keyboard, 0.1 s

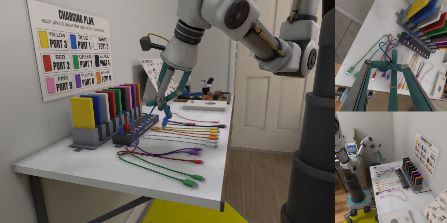R -26 143 562, -33 87 37, 37 -24 90, 44, tips 0 12 192, -35 -18 179, 32 -8 183. Base. Camera 286, 0 25 97, 100 2 0

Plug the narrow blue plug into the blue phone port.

> d9 f12 s2 z30
